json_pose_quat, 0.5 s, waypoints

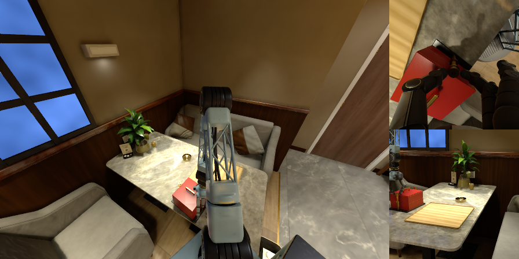R 382 -195 161, 0 0 -100, -78 63 0, 28, tips 0 -27 176, 30 103 172, 0 24 177, -30 97 175. Base. Camera 12 150 1090, 67 -50 -55, -60 -80 0
{"arm": {"position": [0.382, -0.195, 0.161], "rotation": [0.001, -0.430, 0.903, 0.002], "gripper": 0.028, "thumb": [0.000, -0.027, 0.176], "index": [0.030, 0.103, 0.172], "middle": [0.000, 0.024, 0.177], "ring": [-0.030, 0.097, 0.175]}, "base": [0.000, 0.000, 0.000]}

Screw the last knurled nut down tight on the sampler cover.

{"arm": {"position": [0.382, -0.196, 0.161], "rotation": [0.001, -0.432, 0.902, 0.002], "gripper": 0.033, "thumb": [0.000, -0.029, 0.176], "index": [0.030, 0.122, 0.159], "middle": [0.000, 0.027, 0.178], "ring": [-0.030, 0.119, 0.161]}}
